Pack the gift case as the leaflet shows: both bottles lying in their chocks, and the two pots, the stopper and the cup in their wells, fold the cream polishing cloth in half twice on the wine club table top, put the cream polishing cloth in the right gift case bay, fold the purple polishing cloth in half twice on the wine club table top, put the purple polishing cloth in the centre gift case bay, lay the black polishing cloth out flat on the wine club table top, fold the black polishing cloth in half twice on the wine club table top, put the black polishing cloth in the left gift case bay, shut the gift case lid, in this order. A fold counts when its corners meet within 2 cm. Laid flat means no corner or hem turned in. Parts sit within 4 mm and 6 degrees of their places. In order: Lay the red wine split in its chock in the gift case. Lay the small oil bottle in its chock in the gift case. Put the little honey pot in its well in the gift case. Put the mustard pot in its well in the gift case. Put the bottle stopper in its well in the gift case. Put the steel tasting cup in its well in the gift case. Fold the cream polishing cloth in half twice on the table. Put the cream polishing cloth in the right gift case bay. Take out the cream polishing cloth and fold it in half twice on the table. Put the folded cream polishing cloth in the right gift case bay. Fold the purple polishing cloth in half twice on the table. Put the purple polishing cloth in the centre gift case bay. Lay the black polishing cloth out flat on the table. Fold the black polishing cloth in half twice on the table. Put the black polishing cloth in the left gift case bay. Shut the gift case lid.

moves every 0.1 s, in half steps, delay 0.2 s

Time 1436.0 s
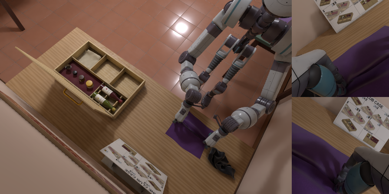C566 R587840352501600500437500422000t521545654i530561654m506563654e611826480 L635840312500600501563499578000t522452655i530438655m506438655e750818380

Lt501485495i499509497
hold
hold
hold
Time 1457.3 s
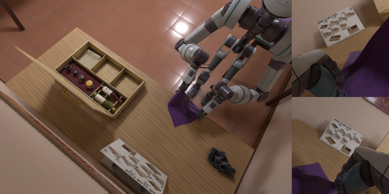C566 R592801400490597478441476423000t520549653i530557653m506563654e606831517 L629839366474596489558524578020t521462653i530422654m506422654e762839414

R500502500500500500500 L503506500t499506501
R500502500 Lt499505501
hold
hold
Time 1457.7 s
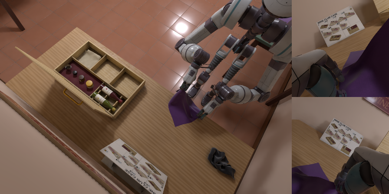C566 R593802401489597478441476423000t520549653i530557653m506563654e607832518 L630839366474596489558524578021t520463653i530422654m506422654e763839414

Lt499505502
Lt500505502
hold
hold
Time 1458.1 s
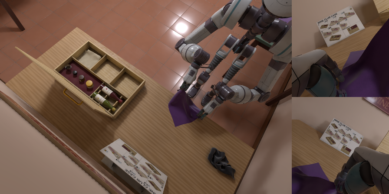C566 R593802401489597478441476423000t520549653i530557653m506563654e607832518 L630839366474596489558524578021t520463653i530422654m506422654e763839414

Lt500505501
hold
hold
hold
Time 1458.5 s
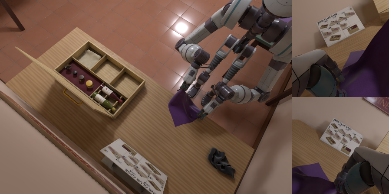C566 R593802401489597478441476423000t520549653i530557653m506563654e607832518 L630839366474596489558524578020t521463653i530422654m506422654e763839414

Lt500505501
hold
Lt501505501
hold
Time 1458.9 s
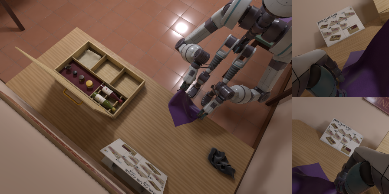C566 R593802401489597478441476423000t520549653i530557653m506563654e607832518 L630839366474596489558524578020t521463653i530422654m506422654e763839414

hold
R497500495
R495502489 Lt501504501
R490502482502500499500
R485502479503500498500
R483500475505500497500
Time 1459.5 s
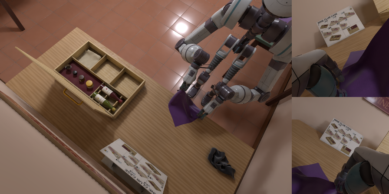C566 R593802400489597478441476423000t520549653i530557653m506563654e607832518 L630839366474596489558524578020t521463653i530422654m506422654e763839414

R484504477505500497500
R484504477502500496500
R484504477502500496500
R483506480503500498500 Lt501504500
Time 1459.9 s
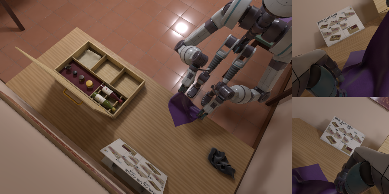C566 R590802395491598481441479422000t520549653i530557653m506563654e605830512 L630839366474596489558524578020t521462653i530422654m506422654e763839414

R486508483
R487516492502500499500
R486518500
R483520504
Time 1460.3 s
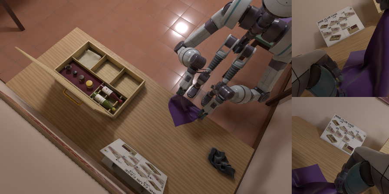C566 R587803391493598483440482422000t520549653i530557653m506563654e604829509 L630839366474596489558524578021t521463653i530422654m506422654e763839414

R483522504
R486522508
R489520512497500502500 Lt501504501
R495518518495500503500
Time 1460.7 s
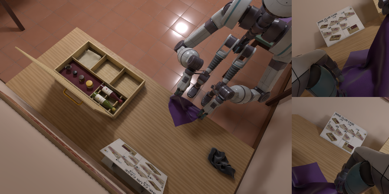C566 R584807392494598483440483422000t520549653i530557653m506563654e604830511 L630839366474596489558524578021t521463653i530422654m506422654e763839414

R500516522495500503500 Lt500503502
R502516523495500503500
R504516524493500505500
R506516525493502505500
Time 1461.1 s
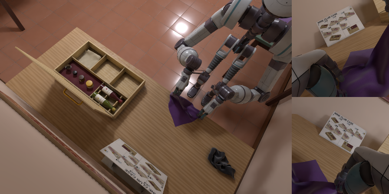C566 R582811395492598481441480422000t520549653i530557653m506563654e606831518 L630839366474596489558524578021t522463653i530422654m506422654e763839414

R506514525493502505500
R506514525493500505500
R507514524493500505500 Lt500504500
R507512520495500503500
